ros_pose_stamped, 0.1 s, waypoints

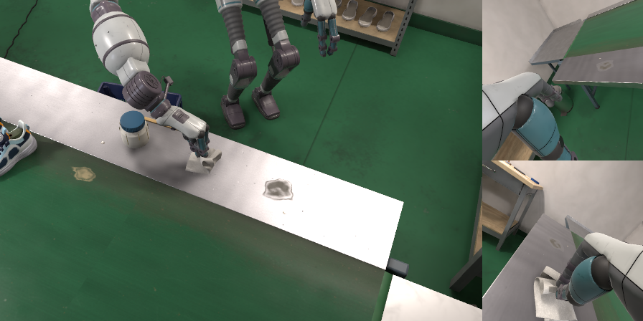R 824 -535 847, 25 19 -95, 76 56 32, 0, tips 19 47 154, 26 64 155, 9 56 78. L 673 -118 1053, 0 0 -100, -100 0 0, 119, tips 22 14 152, 30 -130 154, 6 -130 154. Camera 1678 -797 1997, -55 25 -80, 37 93 4
right_pose: {position: {x: 0.8236, y: -0.5353, z: 0.8474}, orientation: {x: 0.445, y: 0.881, z: 0.142, w: 0.072}}
right_gripper: {position: 0.0000}
right_thumb: {thumb_x: 0.0191, thumb_y: 0.0473, thumb_z: 0.1541}
right_index: {index_x: 0.0256, index_y: 0.0640, index_z: 0.1549}
right_middle: {middle_x: 0.0090, middle_y: 0.0557, middle_z: 0.0782}
left_pose: {position: {x: 0.6727, y: -0.1181, z: 1.0534}, orientation: {x: 0.707, y: -0.707, z: 0.000, w: 0.000}}
left_gripper: {position: 0.1190}
left_thumb: {thumb_x: 0.0215, thumb_y: 0.0135, thumb_z: 0.1519}
left_index: {index_x: 0.0299, index_y: -0.1297, index_z: 0.1536}
left_middle: {middle_x: 0.0058, middle_y: -0.1302, middle_z: 0.1545}

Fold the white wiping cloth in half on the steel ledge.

right_pose: {position: {x: 0.8237, y: -0.5354, z: 0.8474}, orientation: {x: 0.447, y: 0.880, z: 0.142, w: 0.074}}
right_gripper: {position: 0.0006}
right_thumb: {thumb_x: 0.0231, thumb_y: 0.0628, thumb_z: 0.1491}
right_index: {index_x: 0.0277, index_y: 0.0496, index_z: 0.1499}
right_middle: {middle_x: 0.0090, middle_y: 0.0557, middle_z: 0.0781}
left_pose: {position: {x: 0.6733, y: -0.1182, z: 1.0526}, orientation: {x: 0.707, y: -0.707, z: 0.000, w: 0.000}}
